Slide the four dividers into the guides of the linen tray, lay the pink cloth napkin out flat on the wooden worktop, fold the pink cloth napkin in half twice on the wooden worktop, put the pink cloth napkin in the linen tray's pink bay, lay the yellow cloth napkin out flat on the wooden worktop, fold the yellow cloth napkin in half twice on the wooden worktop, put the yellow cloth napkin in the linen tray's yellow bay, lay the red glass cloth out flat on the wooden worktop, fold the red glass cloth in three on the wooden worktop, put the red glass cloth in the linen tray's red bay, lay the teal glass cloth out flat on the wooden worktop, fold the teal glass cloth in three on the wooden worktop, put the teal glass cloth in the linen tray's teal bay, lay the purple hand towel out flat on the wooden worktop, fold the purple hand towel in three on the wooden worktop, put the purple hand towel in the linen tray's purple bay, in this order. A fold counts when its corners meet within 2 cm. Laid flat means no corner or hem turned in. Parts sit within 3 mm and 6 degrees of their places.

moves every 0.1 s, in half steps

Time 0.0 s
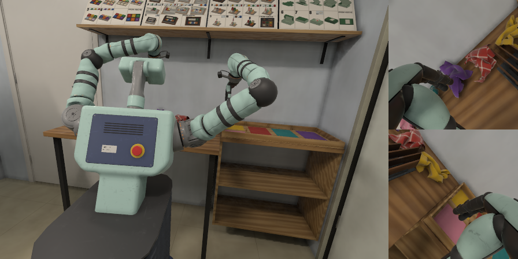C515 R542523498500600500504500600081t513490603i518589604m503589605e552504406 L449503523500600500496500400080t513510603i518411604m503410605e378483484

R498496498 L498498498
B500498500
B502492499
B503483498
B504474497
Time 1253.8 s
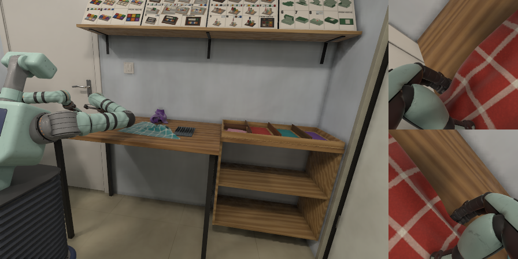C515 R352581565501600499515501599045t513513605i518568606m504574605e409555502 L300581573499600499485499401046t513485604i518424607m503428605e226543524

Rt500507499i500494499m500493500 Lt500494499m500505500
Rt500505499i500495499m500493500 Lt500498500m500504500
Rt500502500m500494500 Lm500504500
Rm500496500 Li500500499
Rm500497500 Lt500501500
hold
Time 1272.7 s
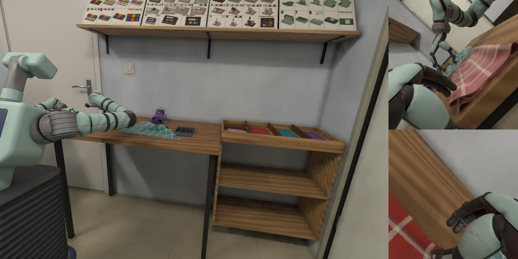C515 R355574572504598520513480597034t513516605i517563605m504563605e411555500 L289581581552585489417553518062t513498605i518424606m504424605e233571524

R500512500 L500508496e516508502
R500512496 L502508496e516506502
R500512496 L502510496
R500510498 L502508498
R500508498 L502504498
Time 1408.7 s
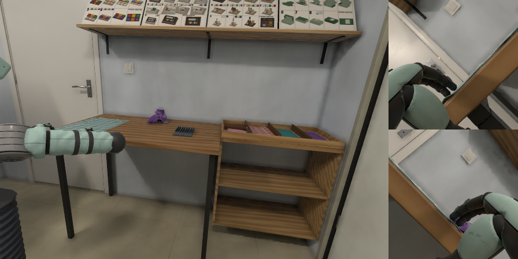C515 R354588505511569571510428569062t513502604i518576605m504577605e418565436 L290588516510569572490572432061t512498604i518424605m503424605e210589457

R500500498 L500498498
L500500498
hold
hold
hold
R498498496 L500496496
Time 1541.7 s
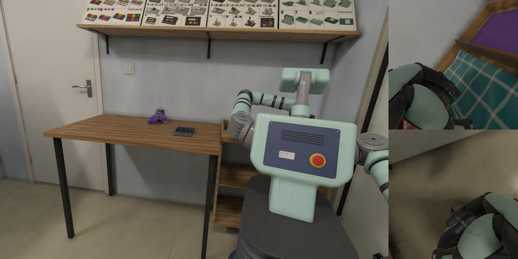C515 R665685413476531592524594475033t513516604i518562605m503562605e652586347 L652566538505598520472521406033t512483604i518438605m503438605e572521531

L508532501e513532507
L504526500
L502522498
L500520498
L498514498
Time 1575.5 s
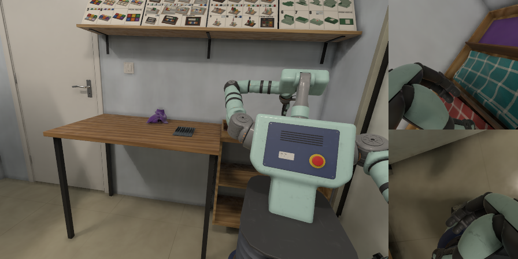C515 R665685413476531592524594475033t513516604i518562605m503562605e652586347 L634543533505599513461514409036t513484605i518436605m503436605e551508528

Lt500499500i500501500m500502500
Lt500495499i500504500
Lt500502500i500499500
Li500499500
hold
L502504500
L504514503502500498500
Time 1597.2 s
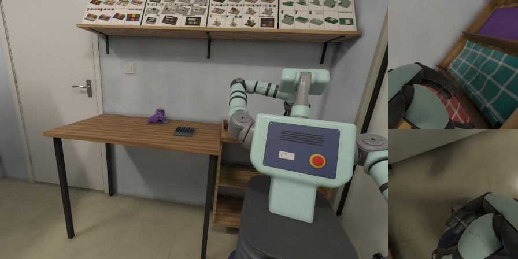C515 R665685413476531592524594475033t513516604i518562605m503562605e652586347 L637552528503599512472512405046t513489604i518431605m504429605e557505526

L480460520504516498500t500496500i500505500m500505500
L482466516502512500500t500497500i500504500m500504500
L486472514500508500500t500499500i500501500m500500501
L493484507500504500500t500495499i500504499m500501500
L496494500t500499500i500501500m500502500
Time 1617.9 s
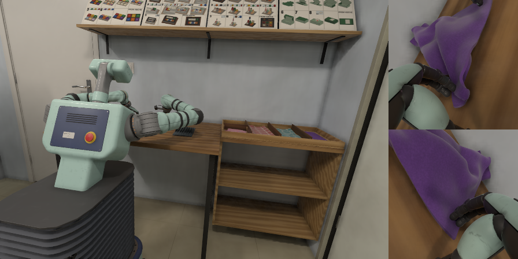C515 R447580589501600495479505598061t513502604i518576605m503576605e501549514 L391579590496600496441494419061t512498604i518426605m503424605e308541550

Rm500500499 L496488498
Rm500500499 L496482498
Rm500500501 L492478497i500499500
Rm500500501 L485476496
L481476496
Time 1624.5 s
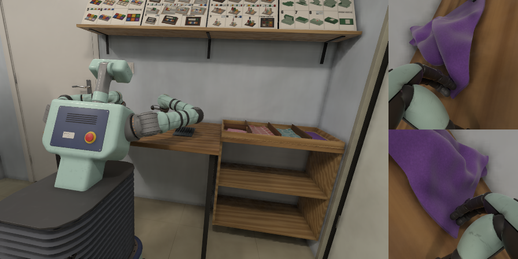C515 R444580585501600495490505599063t513502604i518576605m504578605e501547514 L383580588497600497433496426062t512498604i518422605m504423605e299544547

R490500487498508500500 L489500493498480502500i500503500
R490500487498508500500m500497500 L489500493498480502500
R490500485498508500500 L489500493500478502500
R490500485498508500500 L487500493500478502500
R490500487498510500500 L487500493498480500500
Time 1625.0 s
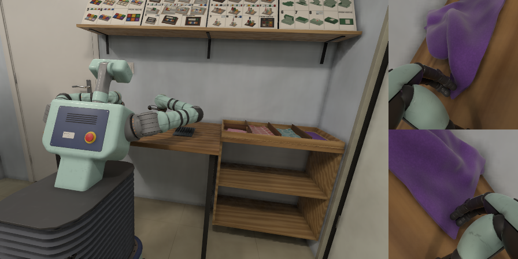C515 R442580582500600495498505600062t513502604i518576605m504576605e501546514 L380580587497600496449495414062t512498604i518424605m504424605e298542546

R490500487498510500500i500499501 L487500493498480500500m500501501
R490500487498508500500 L489500493498478502500
R492502487500508500500 L489500493500480502500
R493502489500506500500i501499500 L491502495500484502500i499502500
R495500491498504500500 L494502497498490500500
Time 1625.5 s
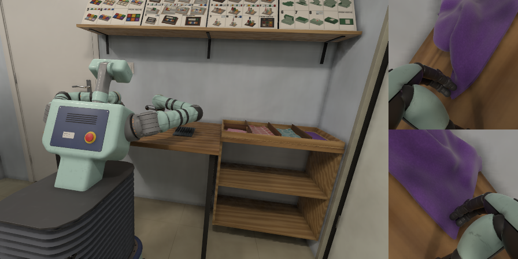C515 R440580579500600495505505600062t513502604i518576606m504576605e500544515 L378580586498600496463496407061t512498604i518424605m504424606e298540545

Rm500499501 L496500497498494500500
Li499501501
Li499500501
Lm499501500
Ri499500500
L500502500 B496504500
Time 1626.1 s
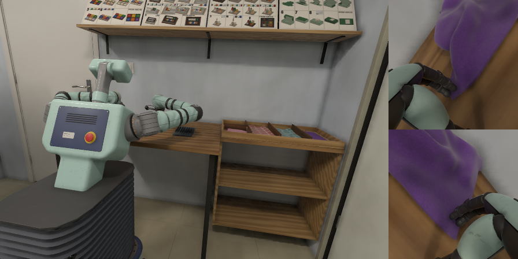C515 R440580579500600495506505600061t513502604i518576605m504576606e500544515 L377580586498600496465495406061t512498604i517425606m503424606e297539545

Li500499500 B489510500
R493500495 B482516500
Li500501499m500500499 B476522500
Li501502499 B470527500
Rm501498500 Li501503500 B465532501
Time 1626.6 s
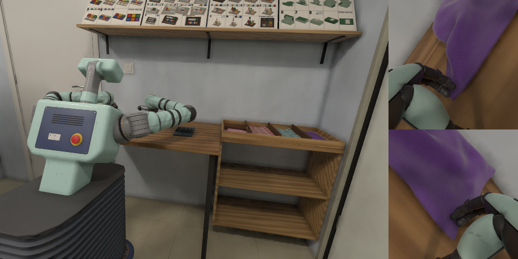C515 R431580571500600495506505600062t513502604i517576605m503576606e489544506 L368580578498600496465495406062t512498604i517422605m503424605e286539536

B461536501
Ri501500500 B457540500
Rm500499500 Li499503500m501500500 B453543500
L496500497m501500501 B451544501
Li499503500 B449545501
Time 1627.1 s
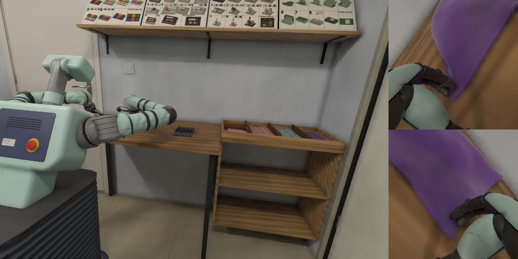C515 R402580549500600495505505600061t513502604i518577605m503576605e463544486 L340580556498600496466495406062t512498604i518423605m504423605e260539515

B449546500
Rm501500500 B450546500
B451545500
Ri500499500 Lm500501500 B453543501
B456540501
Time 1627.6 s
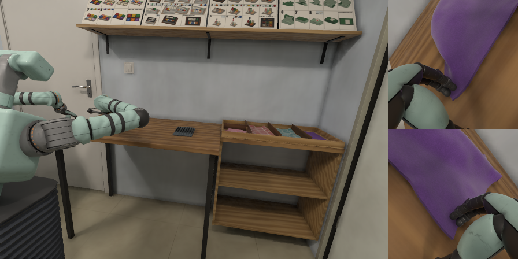C515 R373580526500600495505505600062t513502604i518577605m504576605e434544463 L311580533498600496466495406062t512498604i518424605m504423605e231539492

Rm499500500 Li500502501 B460536500
Lm499501500 B465532500
Rm499500501 B471527500
Rm500500501 B477521500
B483516500
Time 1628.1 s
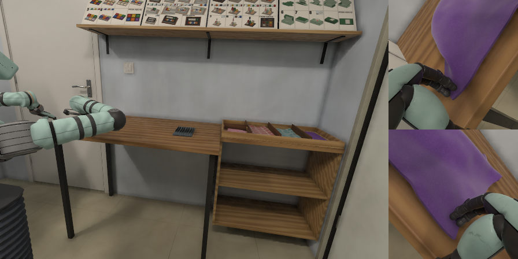C515 R355580511500600494505506600062t513502604i518576605m503576605e415544447 L293580518498600496466495406061t512498604i518424606m503424605e212539477

Li500501500 B489510500
Ri499500500
hold
hold
R502498498500500500500 L500498498500500500500
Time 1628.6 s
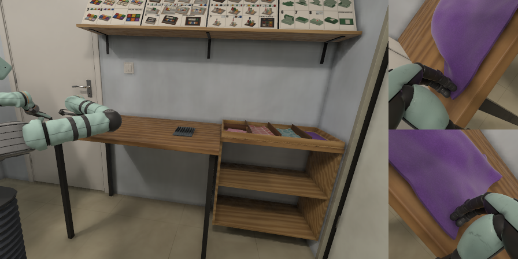C515 R351580509500600495505505600061t513502604i517576605m504576605e412544445 L289580515498600496466495406060t512498604i517425606m503424605e209539474

Rm500501500 L500498498
Lm501500501
R500498498 L502496498i500499500
R500496498i501500500
R500494498 L502496498m500499500
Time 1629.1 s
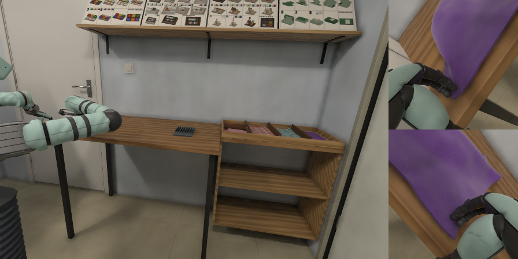C515 R351580508500600495505505600061t513502604i517576605m504576605e412544445 L289580515498600496466495406061t512498604i518425606m504424606e209539474

R502492498 L500492498i500499499
R500488498 L500490496m500499499
R498488496 L500488496
R498492496 Li500499500
hold
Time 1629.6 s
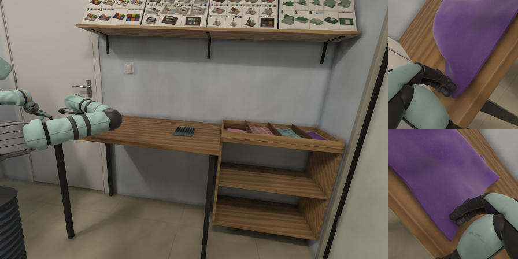C515 R351578508500600494505506600061t513502604i518576605m504576605e412543445 L289578515498600496466495406062t512498604i518424605m504424605e209538474

hold
hold
R500496498
hold
L498496496
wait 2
R500498496506500499500 L500498498506500497500
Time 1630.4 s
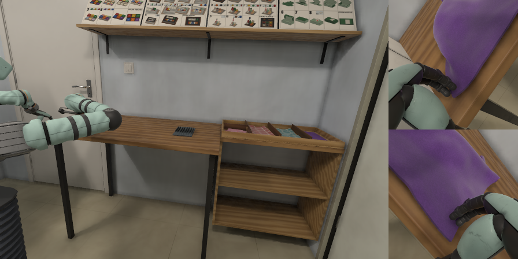C515 R351578508500600494505506600061t513502604i518576605m504576605e412542445 L289578515498600496466495406062t512498604i518423605m504423605e209538474

R500500496512500499500 L500500500512500497500
R500500496520502500500 L502500498519500494500
R500500496526502499500 L502498498523500491500
R499500494528502497500 L502498498525500491500
R499500494528502499500 L500500498525500491500
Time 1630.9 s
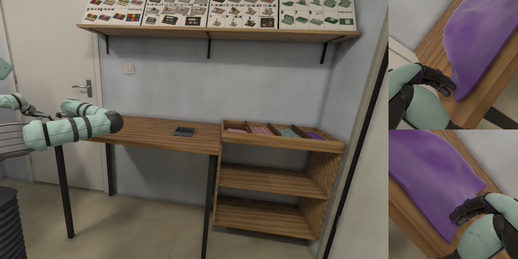C515 R351579508502599514506486599062t513502604i518576605m504576605e415545442 L289579516505599514466515407062t512498604i518423605m504423605e205541472

R499502494528502499500 L500502498527502491500
R499504494528502499500 L502502498527502491500
R500504496528500499500 L504504500525500489500
R500506498528500497500 L504506502525500489500
R500510498528500497500 L502508502527500491500
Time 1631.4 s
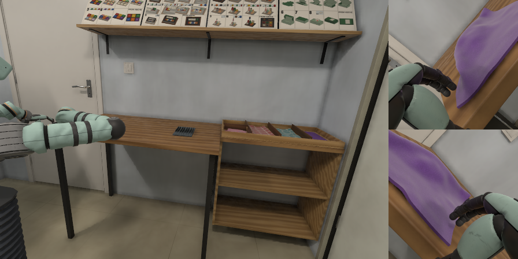C515 R351580508503592540507460591062t513502604i518576605m504576605e417551440 L290580517514592537468540414062t512498604i518423605m504423605e202548470

R500510498528500499500 L502510502527500491500
R500510500528500499500 L504510502527500491500
R498510500528500497500 L506510501527500491500
R498512500528500497500 L504512502525500491500e502538498
R500510500526500499500 L504512502525500491500e502536498
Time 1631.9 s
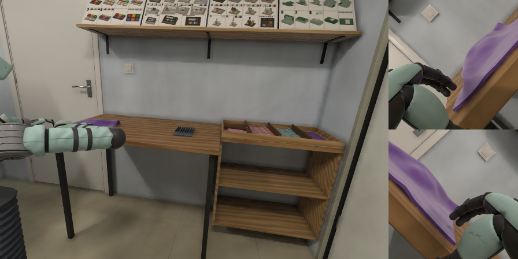C515 R351583509505580560506439579062t513502604i518576605m504577605e418561438 L291582518521579557472561426062t512498604i518423605m504423605e201558469

R500508500522500499500 L504508502521500491500e504532498
R500506500516500498500 L502504502515500494500
R500502500508500499500 L500502500510500497500
R500500498
hold
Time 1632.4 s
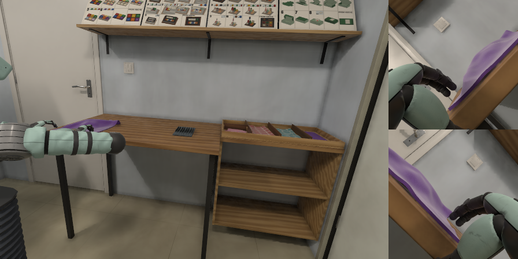C515 R351585510506570571505429570062t513502604i518576605m504577605e418565437 L292584519525569568476572435063t512499604i518423605m504423605e201563468

Lt501499500
Lt501500501i500499500m500499500
R500498498502502500500 L502498498498502500500
R500502498 L502500498496502500500t500500501i500499500m500498500
R500506498500502500500 L500504498496504502500t500502500i500498500m500497500
R500506496500504500500 L500506498494506503500t500503499i500497500m500497500
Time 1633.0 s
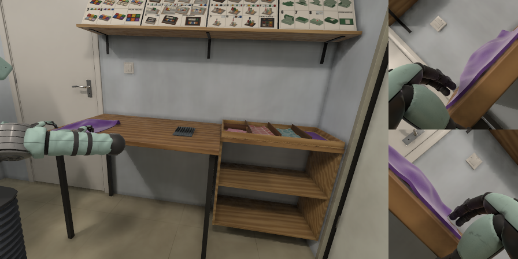C515 R351586510507569572506428569062t513502604i518576605m504577605e417567437 L292586519526571565473570434066t513500605i518421605m504421605e200562468

R500504496e493504505 L500506498494506503500
R500502498500502500500e495502505 L502504496496504502500t500502500
R500500498500502500500e497504504
Re497502504
hold
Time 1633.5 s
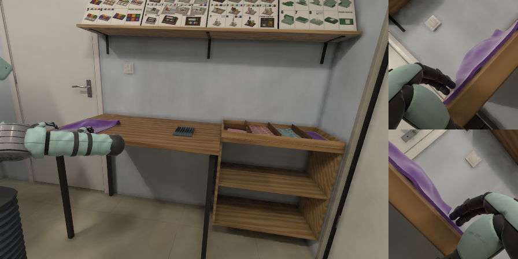C515 R351587510508569571507428569062t513502604i518576605m504577605e417568438 L293587519527573563471568433070t513503605i518420605m504420605e200562468

L500496498
hold
R500498498 L500498498
L500500498
R500500498 L500500498
L500500498
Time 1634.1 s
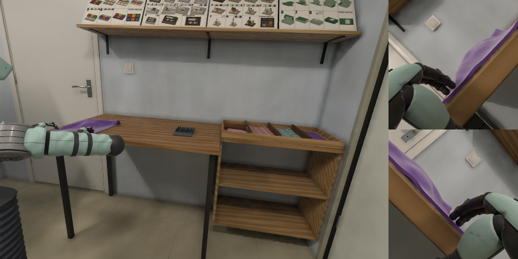C515 R351588510508569572507428569062t513502604i518576605m504577605e417568438 L292587519527573563471568433070t513502605i518420605m504420605e200562468

hold
R500500498 L500500498
hold
hold
R500500498 L500500498
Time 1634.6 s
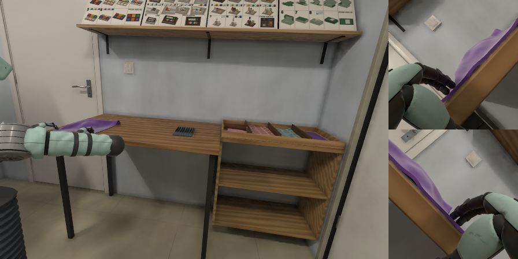C515 R351588510508569572507428569062t513502604i518577605m504577605e417568438 L292588519527573563471568433070t513502605i518419605m504419605e200562468

Ri499500500
Rm500499500 Li500500501
Ri499499500
Rm499498500 Li500501501
Ri500498500
Li500502500
R500498496m500497500 L502498496500498500500t500496500m500502500
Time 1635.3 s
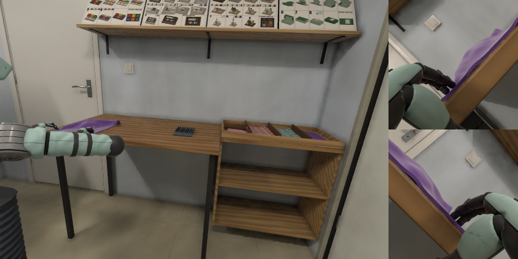C515 R351588510508569572507428569063t513502604i517577605m503577605e416568438 L292588519527573563471568433071t513502605i518418606m504419605e200562468

R499498492 L501498494500496500500t500499500i500501500
R499498488i500498501 L501498488502494500500t500498500i500502500
R496498486500502502500 L498498484502490500500t500493501i500506501m500504501
R496498484i500497501 L498498484502490498500t499500500i500501500m500501500
R496498484500502500500 L500498484502490498500t500496500i500504500m500503500
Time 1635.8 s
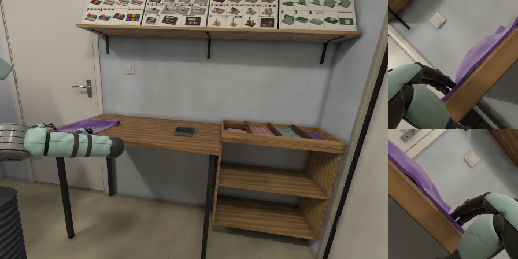C515 R351588507509569572508428569063t513502604i517577606m503577605e416570437 L292588516523572566476570432065t513497605i518419605m504419605e201566469

R496498486i501497500m501497500 L500498484502490500500t500503499i500502500m500502500
R496498486m501497500 L500498484502490500500t500499500
R498498484498502500500 L500498484502490500500t500493500i500506501m500504500
R496498482i500497500 L500498484502490500500t500500499i500502500m500501500
R496498484 L498498484502488500500t500496500i500505501m500502500
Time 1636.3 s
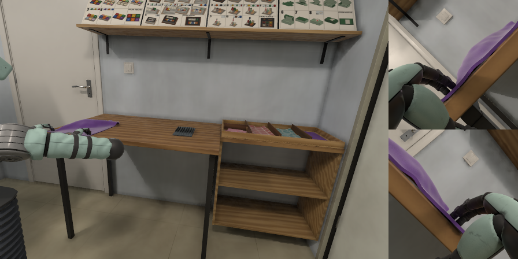C515 R350588504510569571509428569062t513502604i518577606m504577605e416572437 L292588513518571568482571432061t513494605i518421605m504421605e205572469

R496500486500502500500 L500498484502490500500t500504500i500503500m500503500
R497498488 L501498488502492500500i500504500m500504500
R499498490 L499498490502494500500i500504500m500504500
Li500504500m500504500
L500498496500498500500
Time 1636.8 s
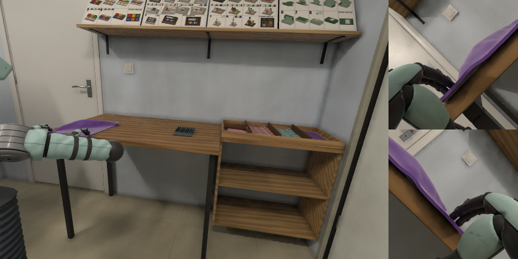C515 R350588501510569571510428569061t513502604i518576605m504576605e416574436 L292588510513569571487572432063t513497605i518422605m504422605e208577469

Rm499497499 Li500504500m499504500
R498500498
Ri499498500m499498500 L500500500
hold
Rt500502500m500497500 Li500505500m500504500
R500498500t500505500i500497500m500498500 L500498500t500499500i500504501m500502500
R500496502t500502500i500499500 L500496502500500500500t500494500i500506501m500503500
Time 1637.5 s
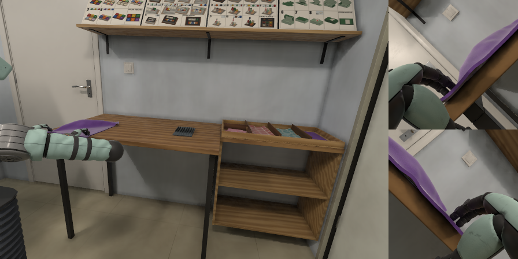C515 R350588501511569571510428568059t513504604i517575605m503575605e416574436 L292588510513569571488572432061t513497605i518424605m503424605e208578469

R500494502t500504500i500495500m500495500 L500494504t500498499i500502500m500504500
R500494504t500504500i500497500m501498500 L501494506t500496500i500501500m500505500
R501492506502500500500t500501500i500499500 L500492504502500500500t500496500i500499500m500505500
R500490504t500505500i500495500m500494500 L498490504t500493500m500506500
R500490504t500505500i500489500m500489500 L500490504502500500500t500491500m500507500
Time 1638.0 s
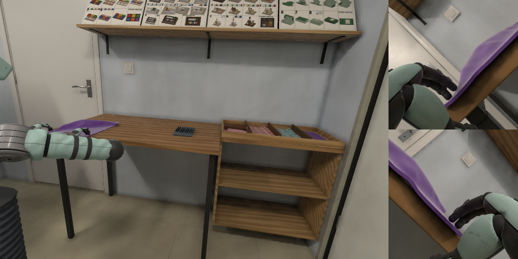C515 R350587502511569572510427568051t513508604i517572605m504572605e416573437 L292587511513568572488573433051t513491605i518425605m503430605e208577469

R498490502502500500500t500506500i500489500m500489500 L500490502t500497500i500505500m500501500
R498490502t500510500i500490500m500490500 L500490500502500500500t500501500i500501500m500501500
R500492502502500500500t500511500i500495500m500495500 L500490500t500497500i500506500m500505500
R502492500t500510500i500495500m500495500 L500490502502500500500t500490500i500510500m500512500
R500492500t500504500i500494500m500495500 L500490502t500489500i500512500m500512500
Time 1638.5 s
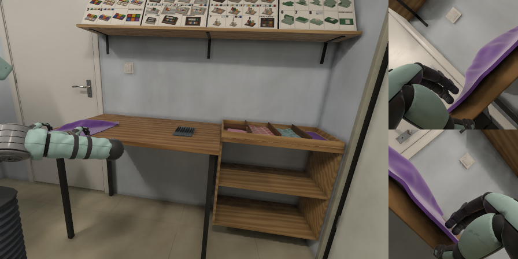C515 R350585503511568573510426567026t513521605i517560606m504559605e416572437 L292585512513567573488574434037t513484605i518431605m503437605e208576470

R500492500t500503500i500494500m500495500 L500492500t500489500i500512500m500511500
R500492500t500504500i500494500m500495500 L500492500t500496500i500512500m500505500
R500490498i500494500m500495500 L502492500t500497500i500512500m500506500
R500490498502500500500t500504500i500493500m500495500 L502492498t500496500i500506500m500506500
R500492498t499504500i500494500m500495500 L500492498i500507500m500506500e500490502
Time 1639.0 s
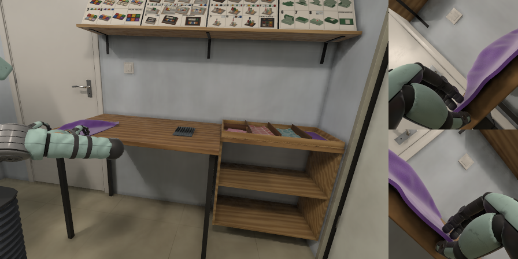C515 R350583504511567573510426567011t513527605i518550606m504551605e416572437 L292583512513567573488574434012t513473605i518449606m503449606e209576470

R500492498t499504500i500494499m500495500 L500492498t500495499i500507499m500506499
R500492498t500505500i500492499m500495500 L500492498t500495500i500507500m500507499
R500494500t500505500m500494500 L500494498t500495500i500506500m500506500
R498494500t500506500i500493499m500494500 L500494498t500496500i500506499m500506500
Rt500508499i500497499m500494499 Lt500494500i500507498m500507499
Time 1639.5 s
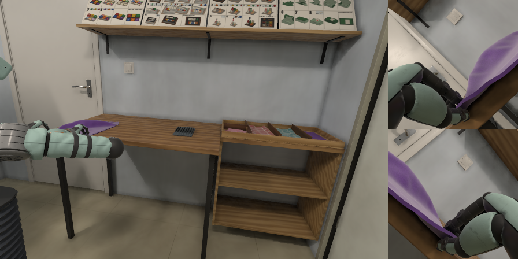C515 R350582504511567573510426566003t513529606i518546607m503544606e416571437 L292582512513567573488574434002t513471606i518457606m503456607e209574470

Rt500506499m500493499 Li500505498
R500498498t500510497i499492497m500496498 Lt500490497i499507497m501505497
Rt501516495i499489496m500495497 Lt501483494i498511495m501507496
Rt502521493i498486495m501493496 Lt501479493i498513495m501509496
hold
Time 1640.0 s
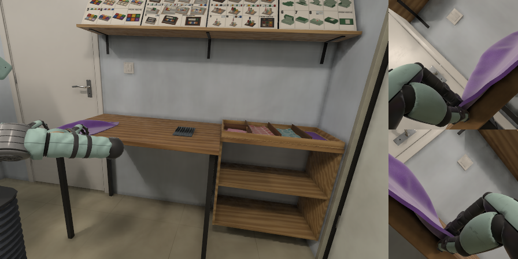C515 R350582504511567573510426566001t512530606i517544606m503542606e416571437 L292582512513567573488574434000t512470606i517459605m502458606e209574471

Rm501494497
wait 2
R500498498
R500496498 L500496500
R500492498498500500500 L500492500500498500500
R500488500e501488506 L500488498500496500500
R500484500498500500500e499486506 L500484498500496500500m502507496
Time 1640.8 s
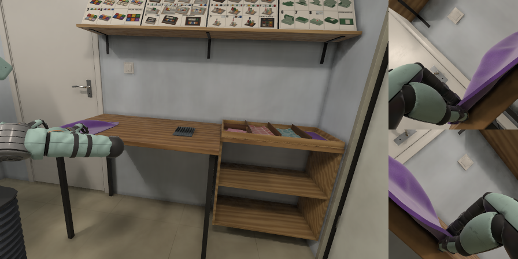C515 R350580504511568573510427567001t511530606i514544606m504542606e416570438 L292580513512567573489574434000t512469606i515457605m502460606e210575471

R500480500e498488504 L500480500498496500500t503481493
R498476500e498488504 L500478500
R498474502498500500500e497486506 L500474502500498500500
R500470504e499484508 L500470504498498500500
R501464506498500500500e499480508 L500466504
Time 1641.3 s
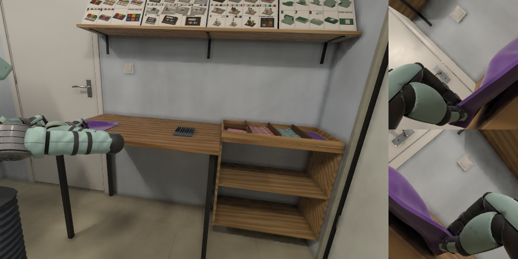C515 R350574505510569571510428568001t511530606i514544606m504542606e416566439 L293574514510569572490573432000t512469606i515457605m502460606e212573473

R501462508496500500500e497480508 L501464506498500500500
R501460506e497478506 L501460506498500500500
R500466502498500500500e499480506 L500464504498500500500
R500470502e499482506 L502468504498500500500
R500476502e497488504 L502476504
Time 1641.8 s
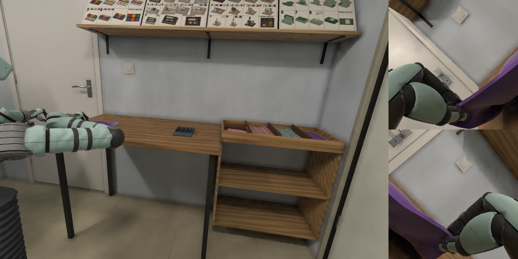C515 R350565507510571570510429570001t511530606i514544606m504542606e415561441 L293566516510570570490571430000t512469606i515457605m502460606e213568475

R498482500 L500484500
L500492496
hold
R500498498
hold
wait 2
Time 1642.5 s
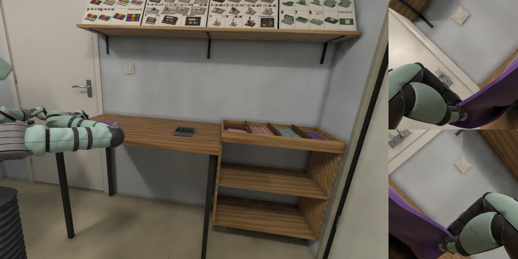C515 R350564507510571570510429570001t511530606i514544606m504542606e415560441 L293564516510570571490571431000t512469606i515457605m502460606e214567475

R500482504 L500482504
R503466510 L501468510
R501456512 L501456512e501468506
R501448512500500500500 L502448514
R502444514 L500442514500502500500
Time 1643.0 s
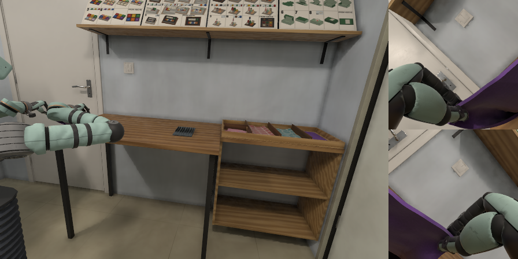C515 R351554511510571570510430570001t511530606i514544606m504542606e415555442 L294555519510570570490571430000t512469606i515457605m502460606e214561477

R502444516 L498440516
R502440518500498500500 L500440518
R502440518e495466507 L502440518500502498500e507466507
R504440518e495466505 L502440516e507464505
R506438517 L502442516e511468505
